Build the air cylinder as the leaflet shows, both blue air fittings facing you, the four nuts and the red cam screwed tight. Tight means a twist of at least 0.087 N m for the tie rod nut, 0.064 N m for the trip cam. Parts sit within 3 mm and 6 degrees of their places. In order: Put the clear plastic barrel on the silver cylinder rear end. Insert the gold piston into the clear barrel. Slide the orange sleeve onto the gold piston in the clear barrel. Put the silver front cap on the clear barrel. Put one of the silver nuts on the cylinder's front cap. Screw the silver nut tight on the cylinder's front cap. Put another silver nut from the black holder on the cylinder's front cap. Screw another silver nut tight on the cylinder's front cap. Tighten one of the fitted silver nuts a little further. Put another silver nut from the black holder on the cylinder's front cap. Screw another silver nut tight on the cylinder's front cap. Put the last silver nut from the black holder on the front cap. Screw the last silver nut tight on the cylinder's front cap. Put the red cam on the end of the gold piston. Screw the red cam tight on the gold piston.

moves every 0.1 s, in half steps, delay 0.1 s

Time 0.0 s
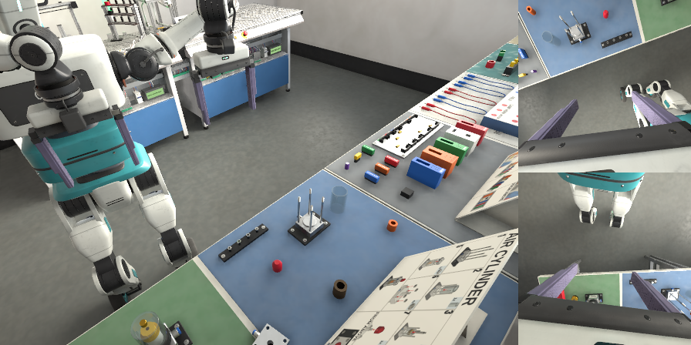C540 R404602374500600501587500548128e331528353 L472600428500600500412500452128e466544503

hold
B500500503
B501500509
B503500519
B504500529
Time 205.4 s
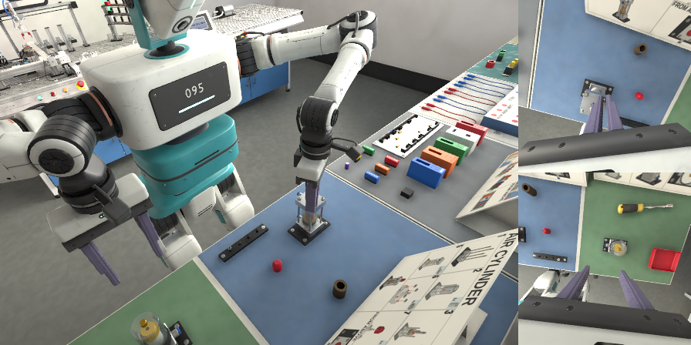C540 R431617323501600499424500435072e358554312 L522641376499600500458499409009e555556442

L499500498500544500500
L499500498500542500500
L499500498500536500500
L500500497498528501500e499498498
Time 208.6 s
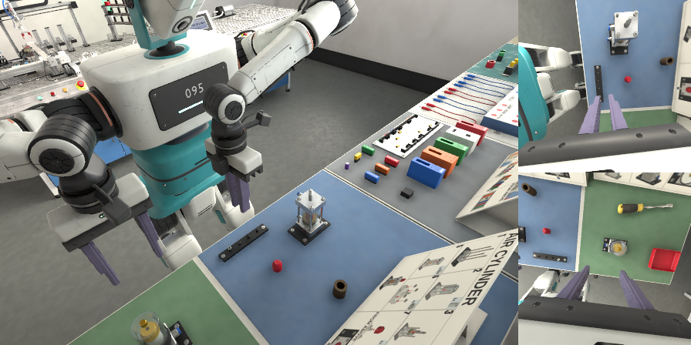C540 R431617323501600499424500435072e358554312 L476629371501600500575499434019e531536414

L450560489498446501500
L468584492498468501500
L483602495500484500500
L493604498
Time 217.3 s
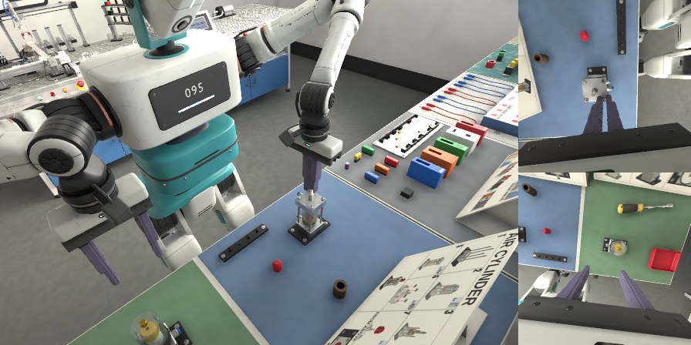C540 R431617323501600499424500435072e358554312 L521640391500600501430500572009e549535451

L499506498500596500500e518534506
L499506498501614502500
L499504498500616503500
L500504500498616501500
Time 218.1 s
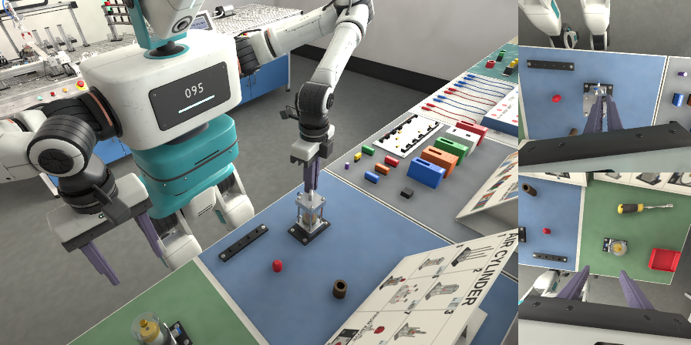C540 R431617323501600499424500435072e358554312 L520640393501600500562499579009e554545454

L500504500500616500500
L500504500500616500500e504512502
L498504501500616500500
L498504501500616500500
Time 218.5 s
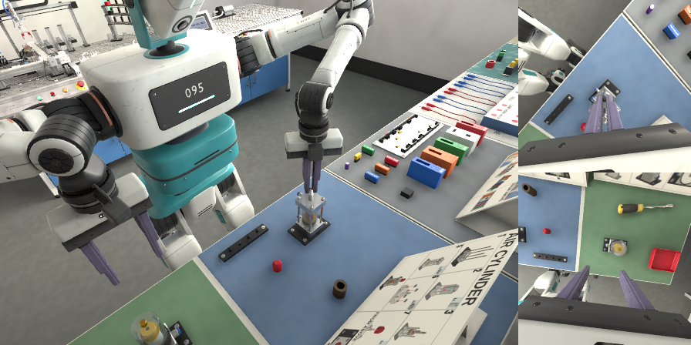C540 R431617323501600499424500435072e358554312 L522640394501600499600499492009e555547455

L498504501500614500500e504512505
L498504501500614500500
L498504501502616499500
L500504503502616499500e503508500
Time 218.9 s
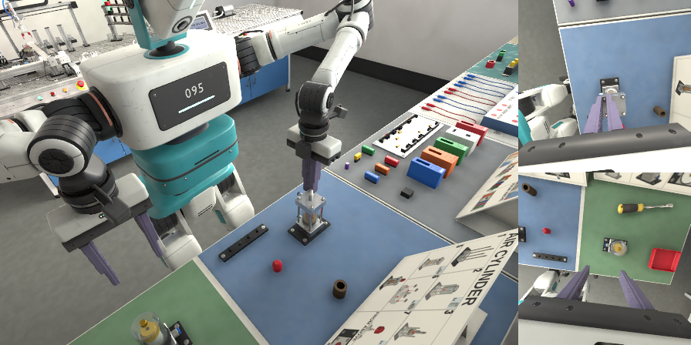C540 R431617323501600499424500435072e358554312 L523640394500600499558499419009e556550456

L500504503501616502500
L501504502501616502500
L500506500500616500500e503510500
L500506500500616500500
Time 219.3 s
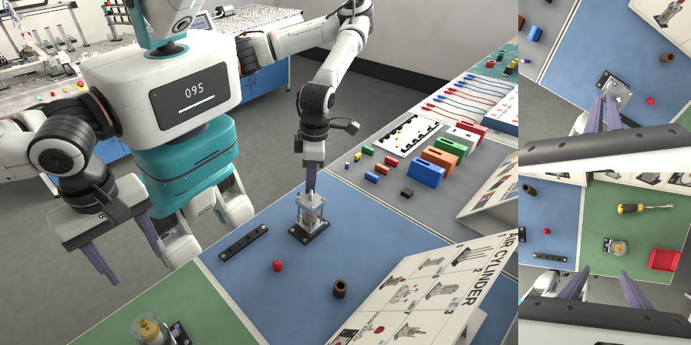C540 R431617323501600499424500435072e358554312 L524640392499600500475499403009e556552456

L500506500500616500500
L500506500500614500500e502508499
L500506500500614500500
L500506500500616500500
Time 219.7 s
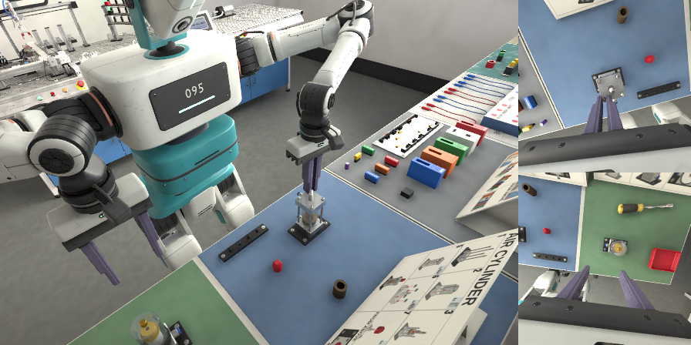C540 R431617324501600499424500435072e358554312 L523640391500600500410500457009e557554456

L500506500500608500500e502506499
L500506500500568500500
hold
hold
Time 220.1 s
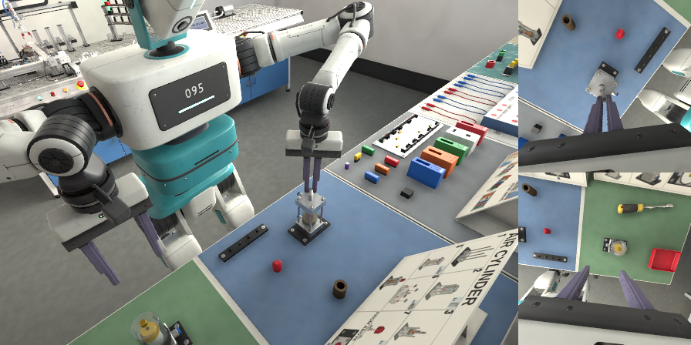C540 R431617323501600499424500435072e358554312 L522640390500600500402500518009e557555456

hold
L500500500
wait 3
L500500500500500500515
L500500500500500500507
hold
hold
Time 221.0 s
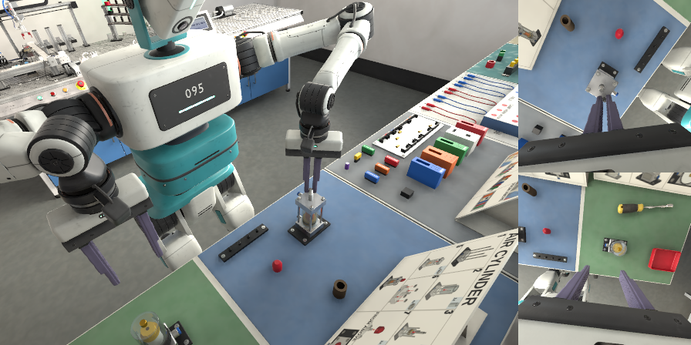C540 R431617323501600499424500435072e358554312 L522640390500600500402500518009e557555456

L500502500500484500500
L499504498500442500500
L499504498501406502500
L500502500498394501500e498492504
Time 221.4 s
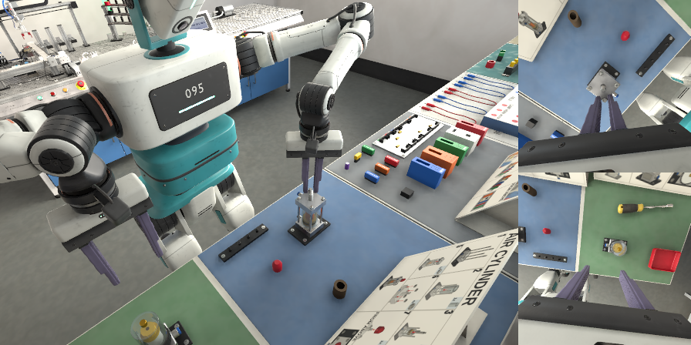C540 R431617323501600499424500435072e358554312 L523641390500600500400500498016e557555456

L500500500500392500500
L500500500500392500500
L501500502500392500500e498492501
L501500502500392500500
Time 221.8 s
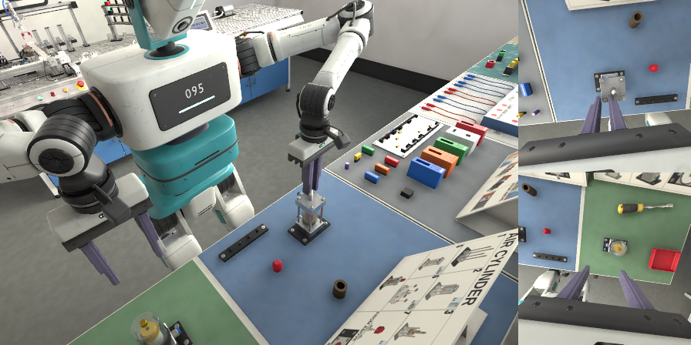C540 R431617323501600499424500435072e358554312 L524641391500600500433500426016e557554456

L500500500500392500500
L500500500500392500500e497490500
L500500500498394501500
L500500500500394500500e497488500
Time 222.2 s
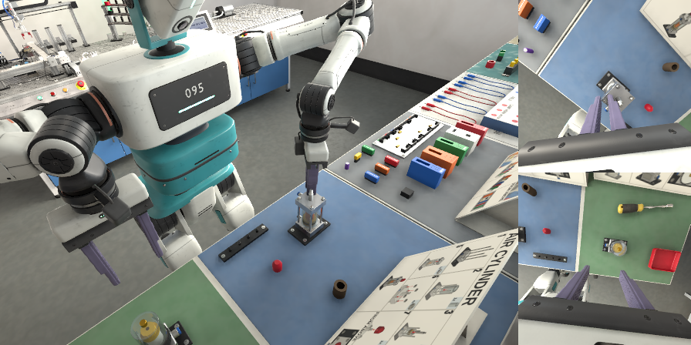C540 R431617323501600499424500435072e358554312 L524641393500600500509500400016e556552456

L502500499500392500500
L500498497500392500500
L500498500500392500500e495488497
L500500500500392500500
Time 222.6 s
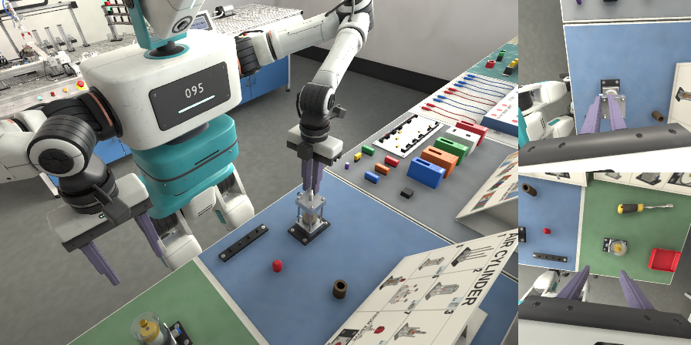C540 R431617323501600499424500435072e358554312 L523641394500600500579500439016e556550456

L500500500500392500500
L500500500500392500500e496488495
L500500500500392500500
L502500499499394498500
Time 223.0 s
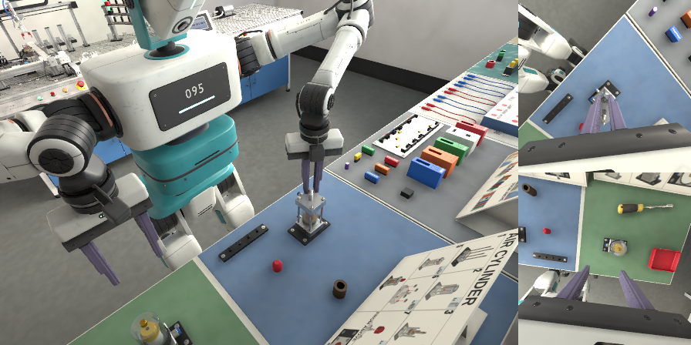C540 R431617323501600499424500435072e358554312 L521641394500600500599500516016e555547455

L500500500500394500500e493486495
L498500501500392500500
L500500500500392500500
L500500500500392500500e492486493
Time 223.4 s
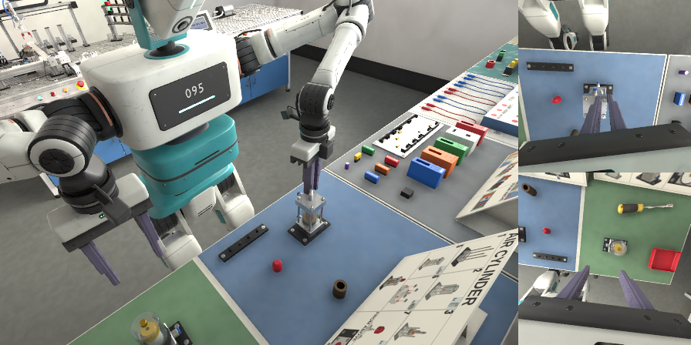C540 R431617323501600499424500435072e358554312 L520641393501600500555500583016e554544454

L500500500500400500500
L500500500500420500500
L500500503501440502500
L501500502500462500500
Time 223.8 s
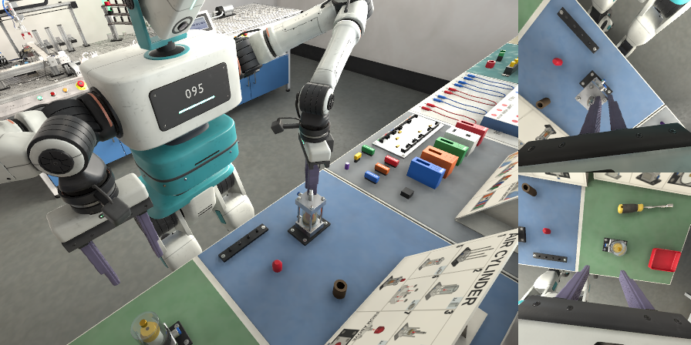C540 R431617323501600499424500435072e358554312 L520641391500600500486500599016e552542453

L500500500500480500500
hold
hold
L502500499500500500484
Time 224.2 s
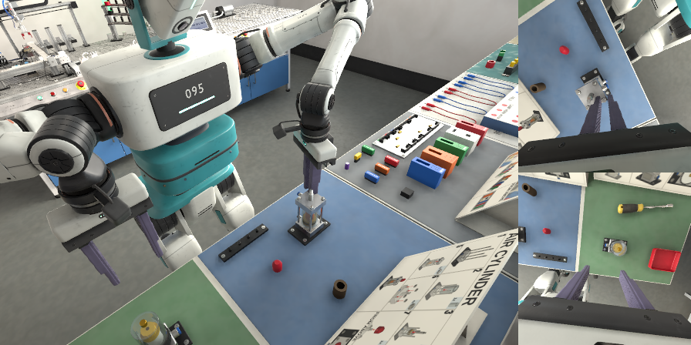C540 R431617323501600499424500435072e358554312 L521641391500600500467500594016e552542453

hold
L500500500
hold
L498500501500504500500
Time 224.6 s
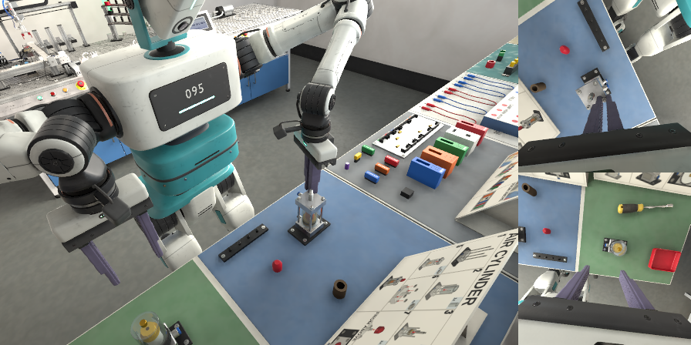C540 R431617323501600499424500435072e358554312 L521641391500600500467500594010e552542453

L498500501500540500500
L498498501500584500500e503506500
L498498501500608500500
L498498501500614500500
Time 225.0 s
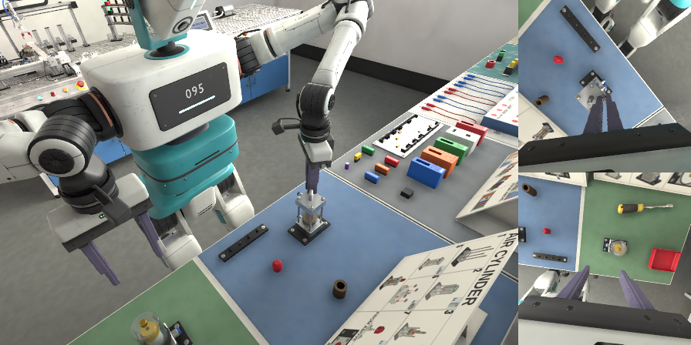C540 R431617323501600499424500435072e358554312 L520641392500600500498500600009e553542453

L498498501500614500500e504514502
L498498501500614500500
L500498503500614500500
L500498503500614500500e502510503
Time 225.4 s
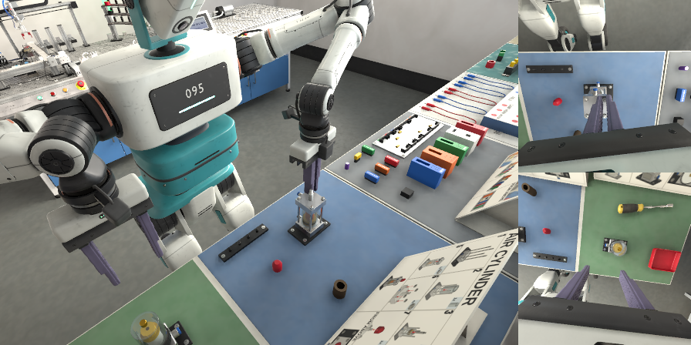C540 R431617323501600499424500435072e358554312 L520641393501600500567500574009e554546454

L500498503502616499500
L501498502502616499500
L501498502500614500500e503508507
L501498502500614500500
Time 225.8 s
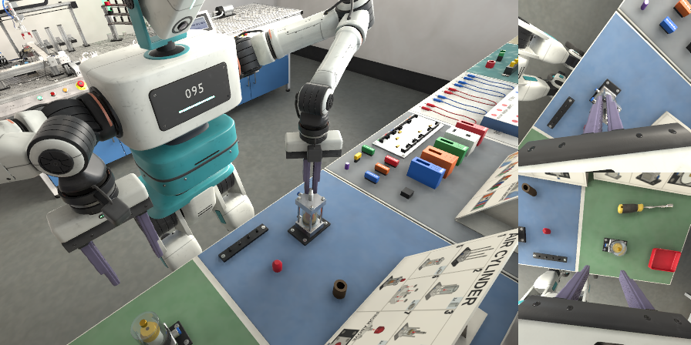C540 R431617323501600499424500435072e358554312 L522641394500600499599499484009e555549455

L503498500502614499500
L503498500502614499500e503508500
L503498500500614500500
L503498500499614498500
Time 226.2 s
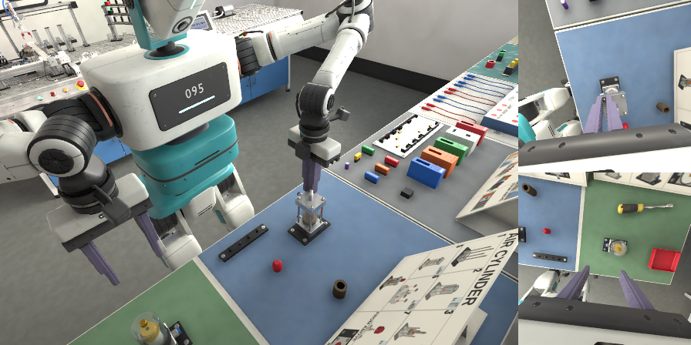C540 R431617323501600499424500435072e358554312 L523641393499600499552500414009e556551455

L502498499499614498500e501504502
L502498499500614500500
L502496499500614500500
L502496499499614498500e502504503
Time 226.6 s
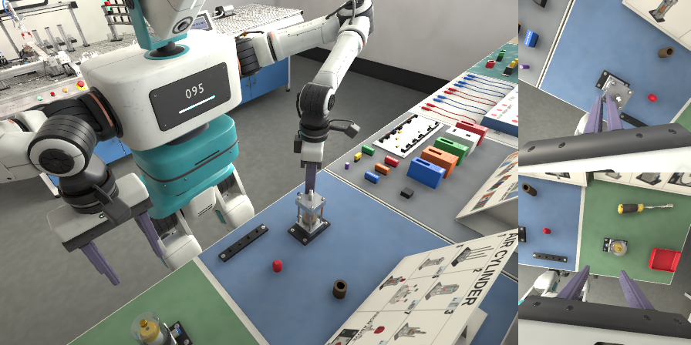C540 R431617323501600499424500435072e358554312 L524641392499600500468500405009e556553456

L500496497499614498500
L500496497499614498500
L499496496498614501500e500506497
L499496496498610501500
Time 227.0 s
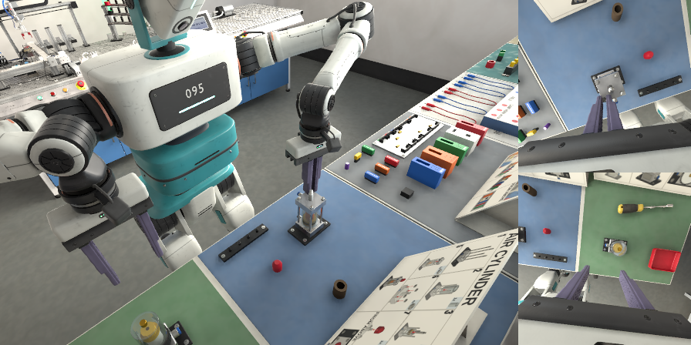C540 R431617323501600499424500435072e358554312 L523641391500600501407500464009e557555456

L499496496498576501500
L499496496497530500500
hold
hold
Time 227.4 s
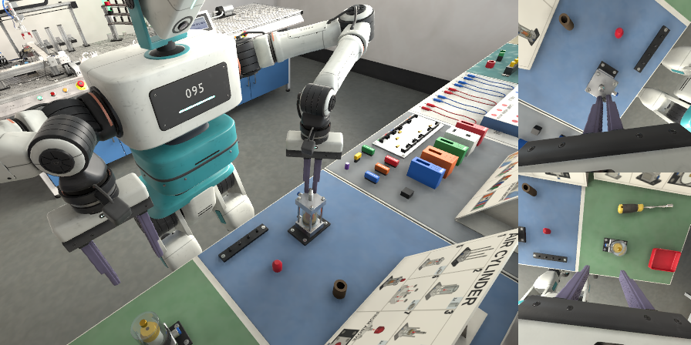C540 R431617323501600499424500435072e358554312 L522641390500600501402499518009e557556456

L500500500500500500500
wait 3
L500500500500500500514
L500500500500500500507
hold
hold
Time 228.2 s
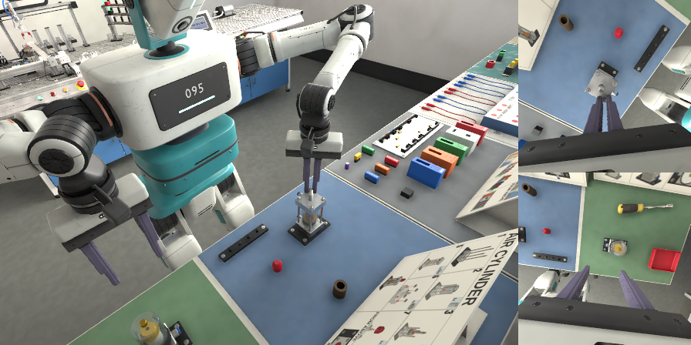C540 R431617323501600499424500435072e358554312 L522641390500600501402500519009e557556456

L499500498500488500500
L498498497500448500500
L499498496500412500500
L500498497500396500500e498490501
